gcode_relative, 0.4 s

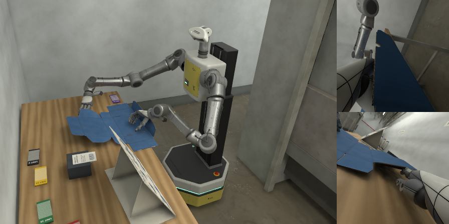R 810 -185 -21, 15 39 -91, 35 84 42, 40, tips 30 105 101, 29 155 103, 5 167 110, -19 156 105. L 564 95 19, 64 -4 -77, -6 99 -10, 60, tips 12 -13 134, 25 -89 135, 7 -89 135, -11 -90 132. Base. Camera 1030 1543 1009, -38 -78 -50, -91 41 5

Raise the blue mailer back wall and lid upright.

T1 G91 G1 X0.2 Y2.5 Z3.1 A0.8 B-0.6 C1.2 S40.4
T1 M100 (index) -0.1 -0.7 1.2
T2 G91 G1 X-0.2 Y-0.1 Z-0.5 A0.0 B0.0 C0.0 S45.1
T2 M100 (thumb) 0.1 -1.3 -1.1
